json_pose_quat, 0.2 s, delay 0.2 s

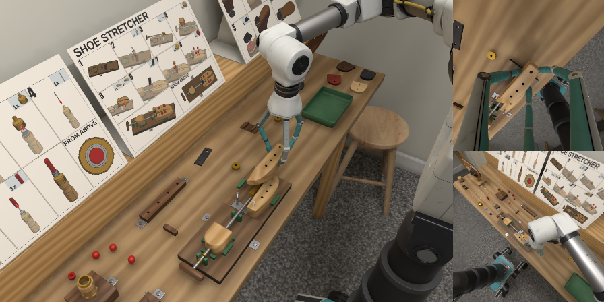R 384 -184 95, 0 0 -100, -100 -7 0, 46, tips 0 -24 201, 27 16 200, -27 17 200. Base. Camera 125 551 835, 36 -62 -69, -87 -50 0
{"arm": {"position": [0.384, -0.184, 0.095], "rotation": [0.001, 0.732, -0.681, 0.000], "gripper": 0.046, "thumb": [0.000, -0.024, 0.201], "index": [0.027, 0.016, 0.200], "middle": [-0.027, 0.017, 0.200]}, "base": [0.000, 0.000, 0.000]}

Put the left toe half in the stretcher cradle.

{"arm": {"position": [0.394, -0.151, 0.103], "rotation": [0.002, 0.945, -0.326, 0.001], "gripper": 0.031, "thumb": [0.000, -0.003, 0.195], "index": [0.019, 0.000, 0.196], "middle": [-0.022, 0.004, 0.198]}}
